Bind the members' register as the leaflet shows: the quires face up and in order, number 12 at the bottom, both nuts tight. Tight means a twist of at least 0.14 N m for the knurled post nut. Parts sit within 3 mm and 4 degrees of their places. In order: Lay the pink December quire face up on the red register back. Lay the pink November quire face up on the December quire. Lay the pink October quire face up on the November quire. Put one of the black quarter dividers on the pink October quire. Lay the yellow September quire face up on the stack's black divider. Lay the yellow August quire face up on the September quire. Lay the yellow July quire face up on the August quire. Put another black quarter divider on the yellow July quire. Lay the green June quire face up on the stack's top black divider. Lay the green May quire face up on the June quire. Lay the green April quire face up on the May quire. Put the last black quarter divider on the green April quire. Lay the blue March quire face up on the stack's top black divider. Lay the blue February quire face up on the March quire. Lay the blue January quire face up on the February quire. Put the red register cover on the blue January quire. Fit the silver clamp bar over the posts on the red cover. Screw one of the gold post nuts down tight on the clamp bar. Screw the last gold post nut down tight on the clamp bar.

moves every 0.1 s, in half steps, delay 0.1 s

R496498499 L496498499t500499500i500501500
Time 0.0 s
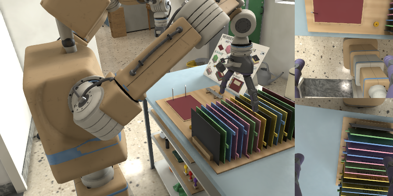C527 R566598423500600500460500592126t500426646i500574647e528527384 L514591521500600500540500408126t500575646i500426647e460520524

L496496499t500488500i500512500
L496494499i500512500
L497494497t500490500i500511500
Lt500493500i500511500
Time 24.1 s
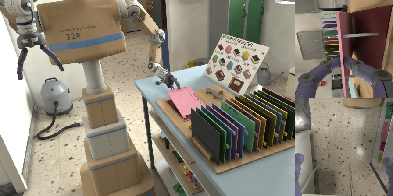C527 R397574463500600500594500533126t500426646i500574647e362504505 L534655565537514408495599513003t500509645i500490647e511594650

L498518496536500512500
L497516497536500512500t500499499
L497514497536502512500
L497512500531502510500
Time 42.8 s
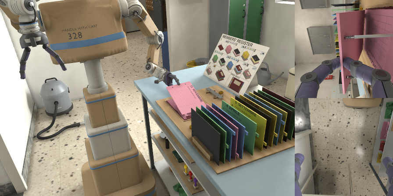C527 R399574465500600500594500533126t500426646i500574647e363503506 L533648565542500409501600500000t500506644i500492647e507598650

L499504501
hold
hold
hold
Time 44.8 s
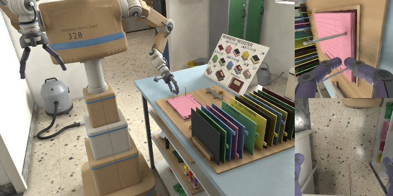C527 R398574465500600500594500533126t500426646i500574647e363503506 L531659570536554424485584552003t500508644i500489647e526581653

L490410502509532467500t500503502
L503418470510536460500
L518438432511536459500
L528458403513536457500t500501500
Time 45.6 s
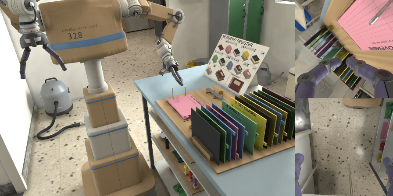C527 R399574464500600500594500533126t500426646i500574647e363503506 L536637546527552419550564558007t500512646i500488647e540568642

L537510373520530464500
L536516374523530464500
L533522374524532462500
L530526377526532461500
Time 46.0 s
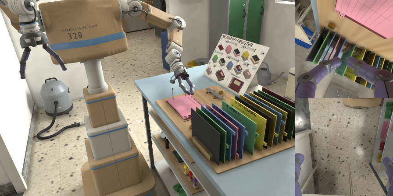C527 R399574464500600500594500533126t500426646i500574647e363503506 L545640520525556421576538552007t500512646i500488647e540580627

L524528383523530464500
L518528393520526470500
L507526416516520477500
L498520443512514484500
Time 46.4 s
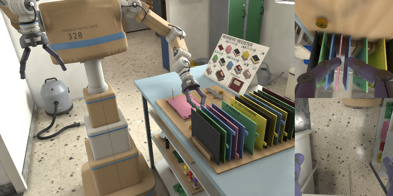C527 R399574464500600500594500533126t500426646i500574647e363503506 L552647495525562425592509538007t500512646i500488647e536588603

L495512473
L494502492503502497500
hold
hold
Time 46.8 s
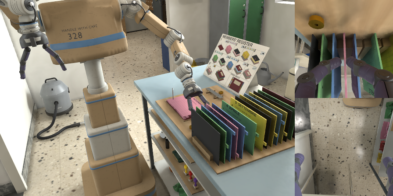C527 R399574464500600500594500533126t500426646i500574647e363503506 L552650487524564427595500532007t500512646i500488647e533589594

L504496487
L510496471
L510496466
L508496471
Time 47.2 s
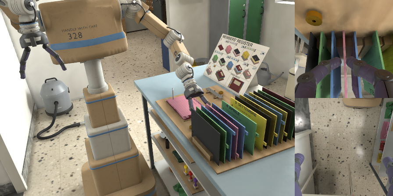C527 R399574464500600500594500533126t500426646i500574647e363503506 L553650484524564427595500532007t500512646i500488647e531588590

L506496479
L502494483
hold
L497494500
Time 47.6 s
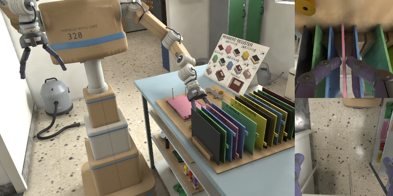C527 R399574464500600500594500533126t500426646i500574647e363503506 L555650479524564427595500531006t500512646i500489647e529587584

L497496503
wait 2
L497496503t500496500i500504500
hold
Lt500496500i500505500
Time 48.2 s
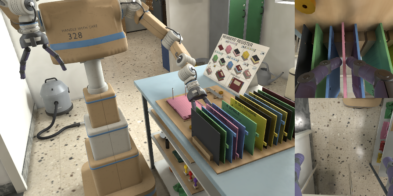C527 R399574464500600500594500533126t500426646i500574647e363503506 L555650478524564427595500532005t500511646i500490647e529587583

Lt500495498i500508497
Lt500484491i500524486
Lt500474484i500537473
L497486503t500472481i500540469
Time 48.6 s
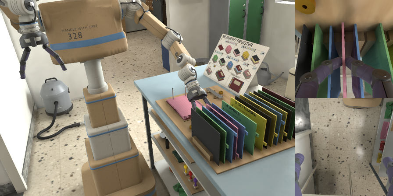C527 R399574464500600500594500533126t500426646i500574647e363503506 L555650478524564427595500532000t500508645i500493646e529587583

L496468504501500501500t500472482
L495448509506500503500i500540470
L495430511509500503500
L493418510511500502500
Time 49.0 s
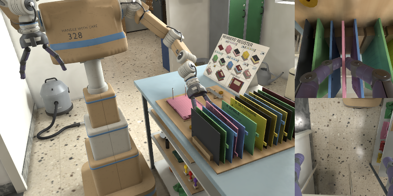C527 R399574464500600500594500533126t500426646i500574647e363503506 L555645479524566429595500532000t500507645i500493646e532586585

L495412509511500505500
L496416510510500504500
L496426510510500504500
L496438507509500503500
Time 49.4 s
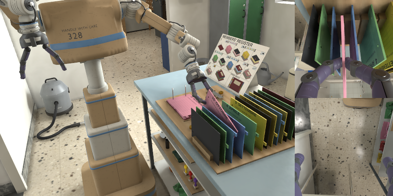C527 R399574464500600500594500533126t500426646i500574647e363503506 L554629481522571434595500532000t500505644i500495645e537578585

L496442507
L495440509e509470487
L496430510
L491426527499500501500
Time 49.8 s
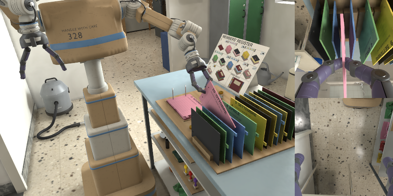C527 R399574464500600500594500533126t500426646i500574647e363503506 L554617483521574436595500532000t500505644i500496645e539573583

L483430556496500504500
L483448580488498510500
L486460594479498516500
L486474597477498522500
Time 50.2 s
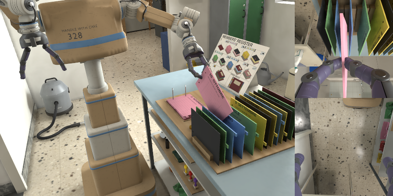C527 R399574464500600500594500533126t500426646i500574647e363503506 L552604493520572433594505533000t500505644i500495645e544569591

L487484590474496525500
L487490578475496523500
L488494563478498521500e509422610
L488496551481498518500t500475484i500540469e510376575
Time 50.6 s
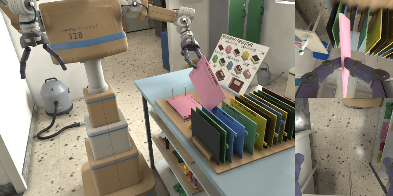C527 R399574465500600500594500533126t500426646i500574647e363503506 L550600511512562422591525534000t500505644i500493646e548564620

Re507502501 L482500549481498520500e507336534
L475506553478498523500e499358501
L482508563475494526500
L482512566475492529500
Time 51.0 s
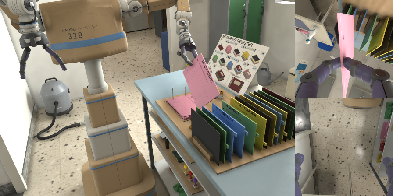C527 R399574464500600500594500533126t500426646i500574647e363503506 L546601521505552415585542531000t500505644i500492647e549535629

L484516561475490529500
L481522553477490528500t500476484i500542467
L479528549478488529500
L477530545478486529500
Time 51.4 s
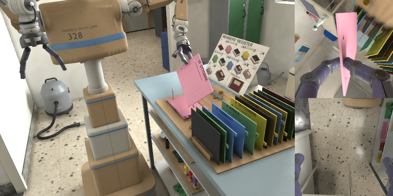C527 R399574465500600500594500533126t500426646i500574647e363503506 L542604533502539408572564528000t500505644i500492647e549533630

L476530540478486529500
L476530538480486528500
L477534536480486528500
L478534532480486528500
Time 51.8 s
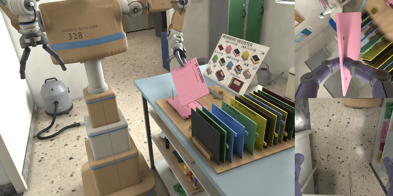C527 R399574464500600500594500533126t500426646i500574647e363503506 L538611542504525403553581524000t500505644i500492647e548546633

L477536530481484529500
L477538530483484527500
L480538530483482527500t500477486i500542466
L481540529483482527500e454582526
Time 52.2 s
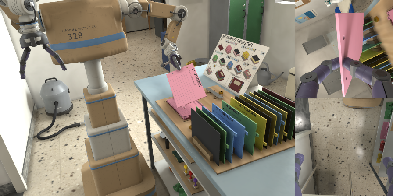C527 R399574464500600500594500533126t500426646i500574647e363503506 L534619548511514402533593517000t500505644i500492647e544563637

L483544530483482527500e443582532
L484550537481482526500e432580538
L487556543482484525500e422576539
L492562550487486520500e418566538
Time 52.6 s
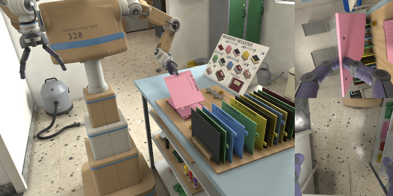C527 R399574464500600500594500533126t500426646i500574647e363503506 L531629554521505402512599507000t500505644i500492647e533580644

L497558550491490516500e422552534
L501546545495494509500t500477487i500543465e439536525
L502528532e461520515
L501514517500498500500
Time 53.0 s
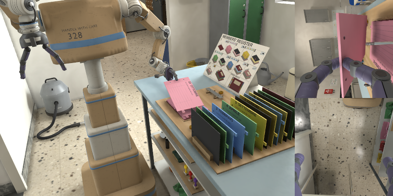C527 R398574465500600500594500533126t500426646i500574647e363503506 L531641564528500404500600500000t500505644i500492647e517591651

hold
hold
hold
hold
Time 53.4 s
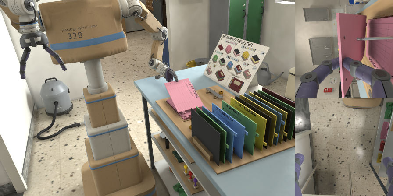C527 R399574464500600500594500533126t500426646i500574647e363503506 L532643566529500404500600500000t500505644i500492647e515592652

L505502494500494500500
L511510488500490500500
L508516491t500478487i500543464
L501516499
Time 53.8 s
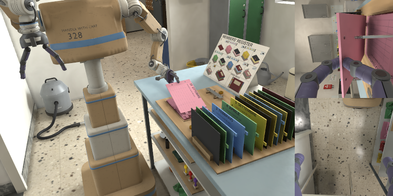C527 R399574465500600500594500533126t500426646i500574647e363503506 L533645565533500405500600500000t500505644i500492647e514593651

L499510501
hold
hold
hold
L496500502i500544463
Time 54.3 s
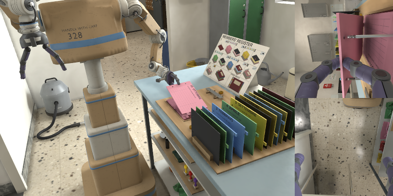C527 R399574465500600500594500533126t500426646i500574647e363503506 L534647565533500406500600500000t500505644i500492647e511596650

L496504502500502497500
L497508500
L499508501
L499504501
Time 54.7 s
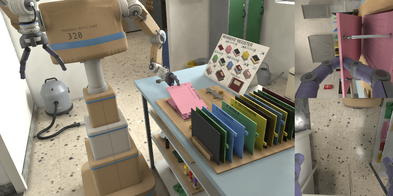C527 R399574465500600500594500533126t500426646i500574647e363503506 L533649565532500405501600500000t500505644i500492647e511597649

hold
hold
L497510500504500501500t500488495i500526485
L499522499511500502500t500501500i500501500
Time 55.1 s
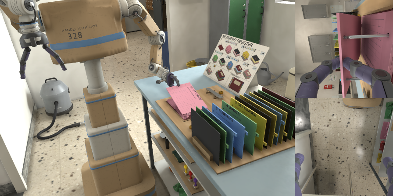C527 R399574465500600500594500533126t500426646i500574647e363503506 L533650565532501405500600501000t500506644i500492647e510597649

L500522497521500506500t500502500i500498500
L501516496530500509500t500502500i500498500
L500512494534500513500
L498512496537500513500
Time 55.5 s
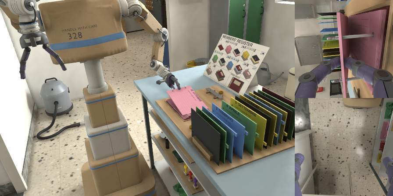C527 R399574465500600500594500533126t500426646i500574647e364503506 L534655564532518407495598517003t500509645i500489647e515593650

L497512497536500512500t500500499
L497512497536500512500
L499510499536502512500
L497508500531502510500
